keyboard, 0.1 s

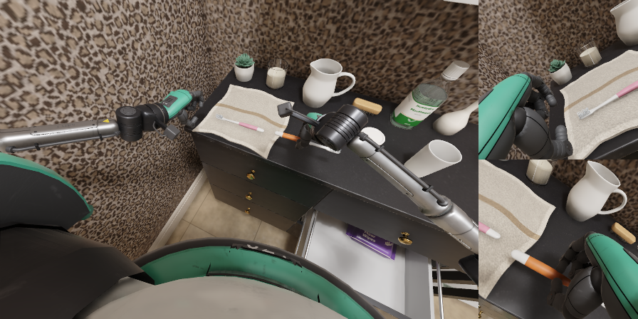R 172 434 330, -15 99 7, 38 -1 93, 2, tips 18 34 107, 19 56 108, 6 44 68, -10 42 60, -21 40 55. L -133 422 436, 36 85 38, -38 51 -77, 18, tips 16 -24 106, 17 -70 107, 7 -43 74, -10 -40 66, -22 -40 59. Base. Head 14 55. Camera 1352, -1 85 52, 100 1 0

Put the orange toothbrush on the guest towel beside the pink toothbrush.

R> a12 w7 x2 L> a6 f1 s1 i1 l1
